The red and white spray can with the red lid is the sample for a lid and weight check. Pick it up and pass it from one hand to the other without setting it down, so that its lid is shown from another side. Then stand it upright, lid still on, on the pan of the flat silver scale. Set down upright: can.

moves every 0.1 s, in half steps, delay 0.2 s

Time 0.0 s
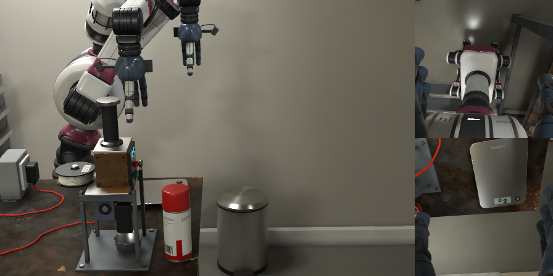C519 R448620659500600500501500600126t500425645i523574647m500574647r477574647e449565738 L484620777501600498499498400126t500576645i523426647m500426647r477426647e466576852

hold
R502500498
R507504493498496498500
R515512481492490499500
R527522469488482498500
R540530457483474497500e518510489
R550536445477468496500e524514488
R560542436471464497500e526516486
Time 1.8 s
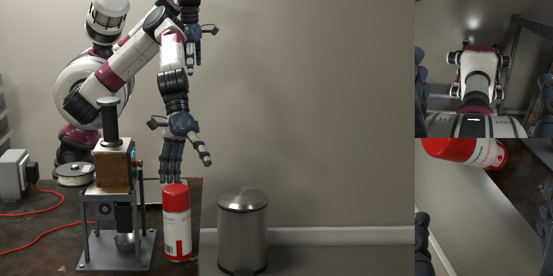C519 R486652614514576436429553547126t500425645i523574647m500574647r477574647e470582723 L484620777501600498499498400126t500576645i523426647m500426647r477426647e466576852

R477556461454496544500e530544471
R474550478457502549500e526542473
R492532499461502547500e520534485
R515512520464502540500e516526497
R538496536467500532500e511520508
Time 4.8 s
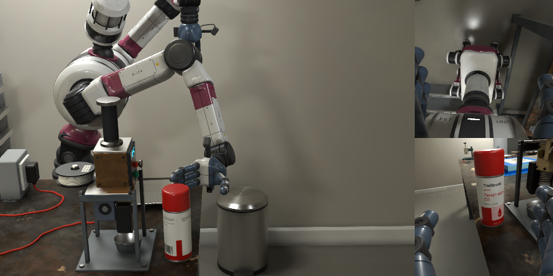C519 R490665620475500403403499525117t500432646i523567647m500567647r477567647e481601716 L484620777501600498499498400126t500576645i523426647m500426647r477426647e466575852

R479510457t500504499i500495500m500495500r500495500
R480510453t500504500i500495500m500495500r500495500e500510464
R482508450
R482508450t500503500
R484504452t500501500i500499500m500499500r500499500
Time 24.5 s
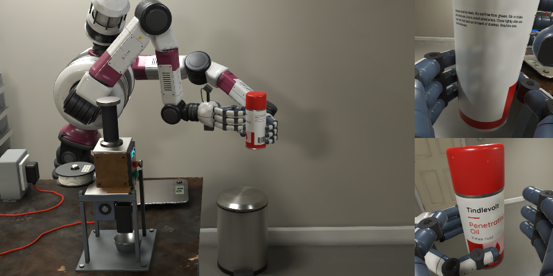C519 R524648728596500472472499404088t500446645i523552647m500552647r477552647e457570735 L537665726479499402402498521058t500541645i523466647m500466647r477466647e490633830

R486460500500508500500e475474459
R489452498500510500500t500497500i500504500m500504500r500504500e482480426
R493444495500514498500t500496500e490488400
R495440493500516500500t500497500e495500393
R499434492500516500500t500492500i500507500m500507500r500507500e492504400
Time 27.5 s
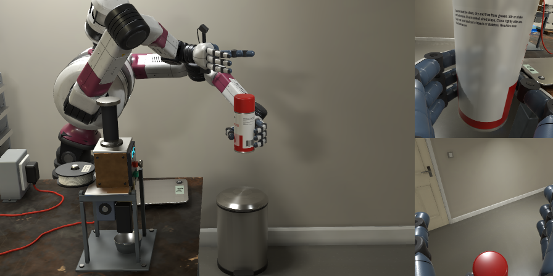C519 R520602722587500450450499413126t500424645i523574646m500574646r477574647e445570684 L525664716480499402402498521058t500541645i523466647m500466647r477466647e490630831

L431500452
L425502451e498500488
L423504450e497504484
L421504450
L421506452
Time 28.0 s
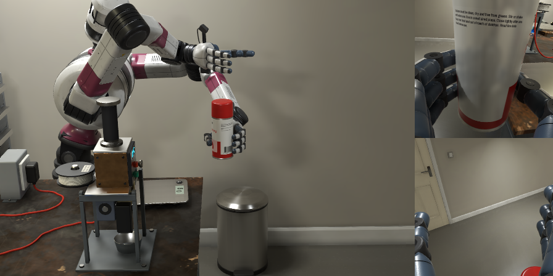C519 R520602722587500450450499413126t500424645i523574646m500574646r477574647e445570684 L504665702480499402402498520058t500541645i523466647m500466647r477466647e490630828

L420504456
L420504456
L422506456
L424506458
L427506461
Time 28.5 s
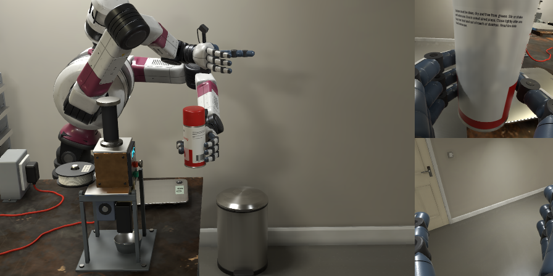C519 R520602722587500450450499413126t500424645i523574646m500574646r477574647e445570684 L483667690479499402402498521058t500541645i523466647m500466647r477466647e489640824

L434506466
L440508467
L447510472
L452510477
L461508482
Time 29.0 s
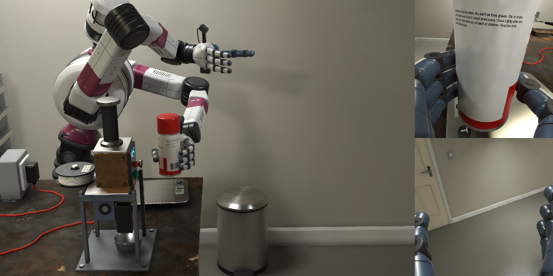C519 R520602722587500450450499413126t500424645i523574646m500574646r477574647e445570684 L468669682479499402402498521058t500541645i523466647m500466647r477466647e485658819

L467506483
L473506484
L478506487
L484506490
L485506492
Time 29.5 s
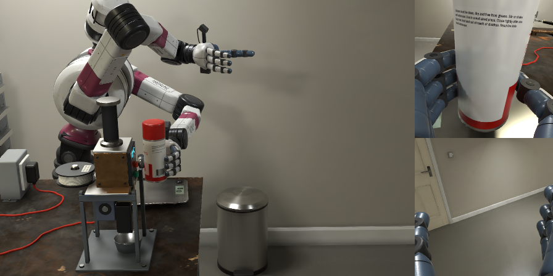C519 R520602722587500450450499413126t500424645i523574646m500574646r477574647e445570684 L459671678479499402402498521058t500541645i523466647m500466647r477466647e479671815

L489504494
L493502497
L496502499
hold
L498500498
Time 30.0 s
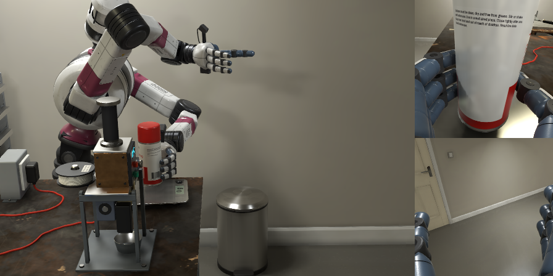C519 R520602722587500450450499413126t500424645i523574646m500574646r477574647e445570684 L457673677479499402402498521058t500541645i523466647m500466647r477466647e476675813

hold
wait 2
L500500500
L500504500
L500508500
L502508500
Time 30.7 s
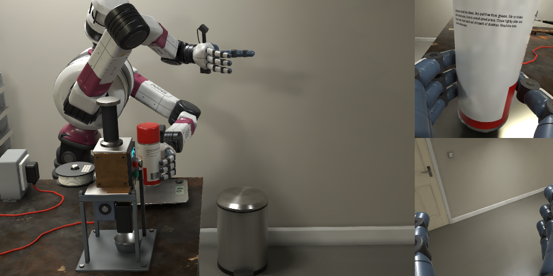C519 R520602722587500450450499413126t500424645i523574646m500574646r477574647e445570684 L457673676479499402402498521058t500541645i523466647m500466647r477466647e476675813

L502508500
L500508500
L498506500
L500504500
L500502500
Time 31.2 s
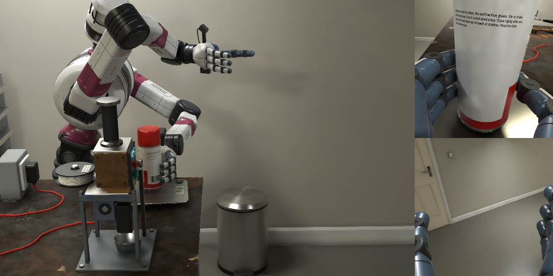C519 R520602722587500450450499413126t500424645i523574646m500574646r477574647e445570684 L457675676479499402402498521058t500541645i523466647m500466647r477466647e476675813

L500502500
L500502500
L500502500
L500504500
hold
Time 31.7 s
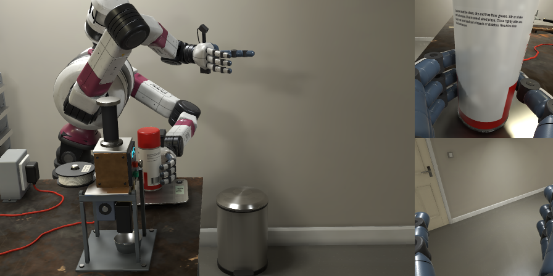C519 R520602722587500450450499413126t500424645i523574646m500574646r477574647e445570684 L457676676479499402402498521058t500541645i523466647m500466647r477466647e476675813

L500502502
L500502502
L500504500
hold
L500502500
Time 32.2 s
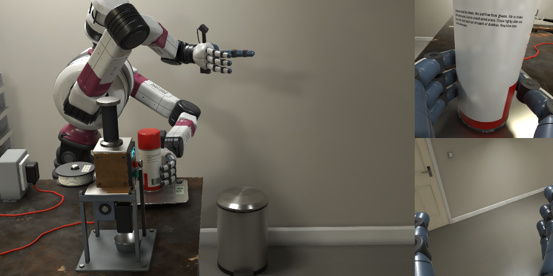C519 R520602722587500450450499413126t500424645i523574646m500574646r477574647e445570684 L457677676479499402402498521058t500541645i523466647m500466647r477466647e476675813

L500504500
L500506498
L500500500
hold
L500500500500500500500
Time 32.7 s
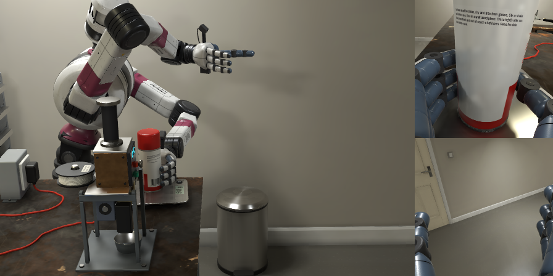C519 R520602722587500450450499413126t500424645i523574646m500574646r477574647e445570684 L457678676479499402402499521058t500541645i523466647m500466647r477466647e476675813

hold
hold
hold
Lt500472494i500516497m500516497r500516497
L500500498t500486498i500508499m500508499r500508499
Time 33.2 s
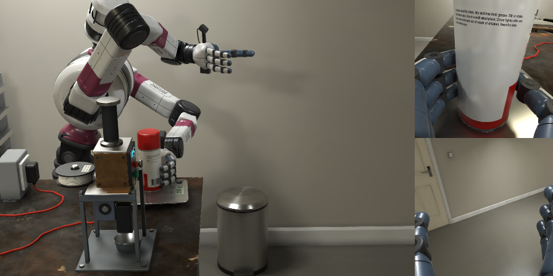C519 R520602722587500450450499413126t500424645i523574646m500574646r477574647e445570684 L457677676479499402402499521058t500541645i523466647m500466647r477466647e476675813

Lt500501500i500500501m500500501r500500501
Lt500502500i500498500m500498500r500498500
Lt500502500i500497500m500497500r500497500
L500500500t500503500i500496499m500496499r500496499
Lt500508500i500490500m500490500r500490500
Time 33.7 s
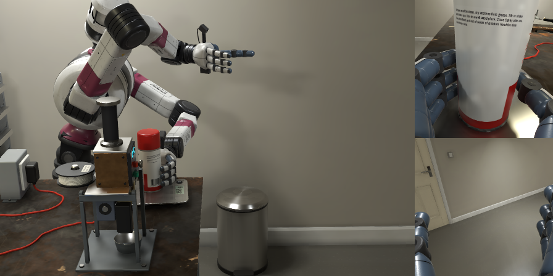C519 R520602722587500450450499413126t500424645i523574646m500574646r477574647e445570684 L457677676479499402402499521062t500544645i523464647m500464647r477464647e476675813

Lt500516500i500482500m500482500r500482500
Lt500512500i500484500m500484500r500484500
hold
hold
Lt500501500
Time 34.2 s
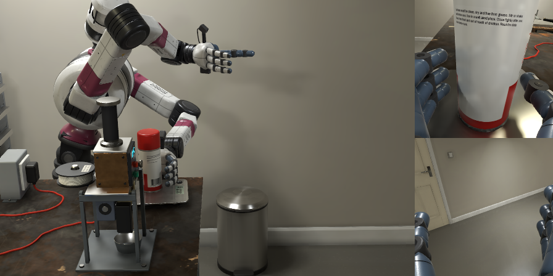C519 R520602722587500450450499413126t500424645i523574646m500574646r477574647e445570684 L457677676479499402402499521094t500557645i523446647m500446647r477446647e476675813

hold
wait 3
L501498504
L503498508
L505496515
L504492522t500504500i500496500m500496500r500496500
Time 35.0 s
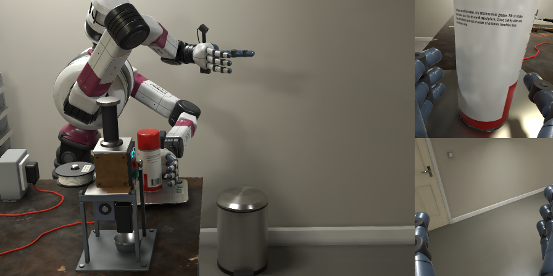C519 R520602722587500450450499413126t500424645i523574646m500574646r477574647e445570684 L457677677479499402402499521095t500557645i523444647m500444647r477444647e476675814

L505490530
L508490535
L508488539t500505500i500495500m500495500r500495500
L511486541t500503500i500497500m500497500r500497500
L513482544t500507500i500493500m500493500r500493500
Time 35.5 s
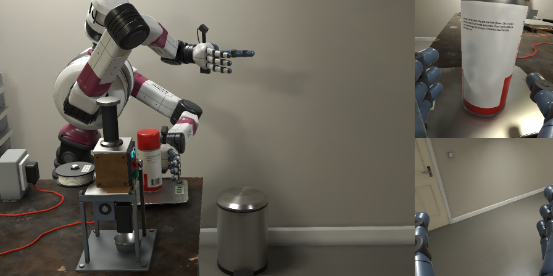C519 R520602722587500450450499413126t500424645i523574646m500574646r477574647e445570684 L459675684480499402402499520102t500561645i523441647m500441647r477441647e478676822

L514480546t500503500i500497500m500497500r500497500
L514482548t500508500i500493500m500493500r500493500
L514484548t500503500i500498500m500498500r500498500
L516484546t500507500i500492500m500492500r500492500
L515484544t500506500
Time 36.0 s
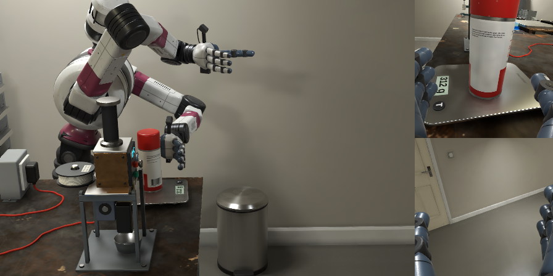C519 R520602722587500450450499413126t500424645i523574646m500574646r477574647e445570684 L463671696480499402402499520119t500569645i523432647m500432647r477432647e482673834

L515484540
L512484537
L511486531
L510490525
L507492517
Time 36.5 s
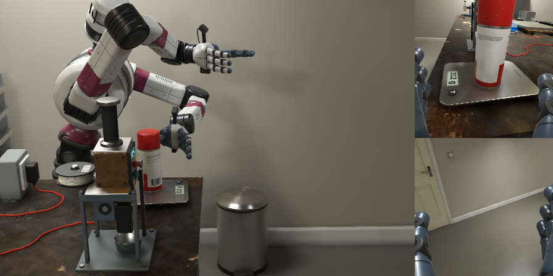C519 R520602722587500450450499413126t500424645i523574646m500574646r477574647e445570684 L466666707480499402402499520126t500576645i523425647m500426647r477426647e485666845

L504496512
L503498506
hold
hold
L500500500
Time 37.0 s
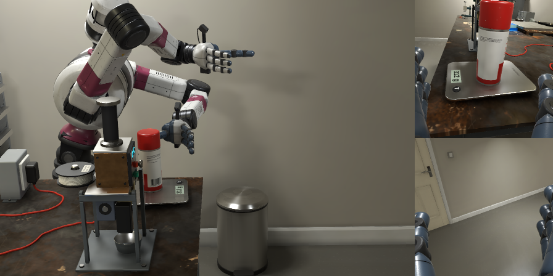C519 R520602722587500450450499413126t500424645i523574646m500574646r477574647e445570684 L468665711479499402402499521126t500576645i523426647m500426647r477426647e486663848

hold
hold
hold
hold
hold
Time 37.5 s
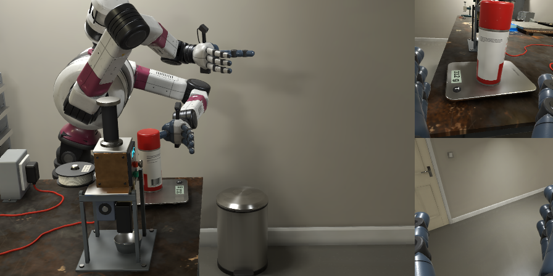C519 R520602722587500450450499413126t500424645i523574646m500574646r477574647e445570684 L468665711479499402402499521126t500576645i523426647m500426647r477426647e486663848

hold
hold
hold
hold
hold
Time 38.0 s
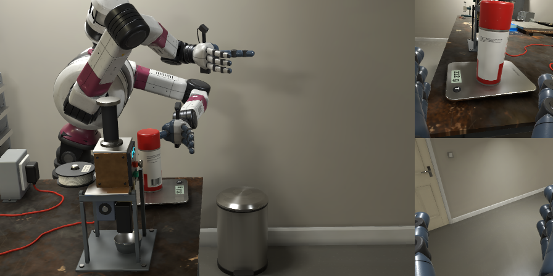C519 R520602722587500450450499413126t500424645i523574646m500574646r477574647e445570684 L468665711479499402402499521126t500576645i523426647m500426647r477426647e486663848

done
